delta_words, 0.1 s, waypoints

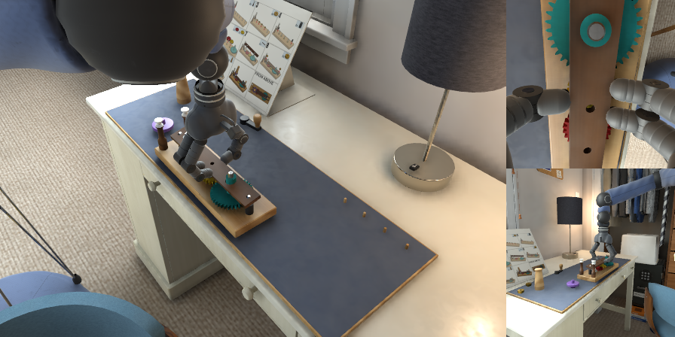R -92 625 714, -2 100 1, -79 -1 -61, 34, tips 0 -30 158, 15 27 158, -15 27 159. Base. Camera 701, -1 66 75, 100 1 0

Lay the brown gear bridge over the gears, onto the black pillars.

R down 4 tipaway 0 open 7t500496500i500504501m500504501 B500500500
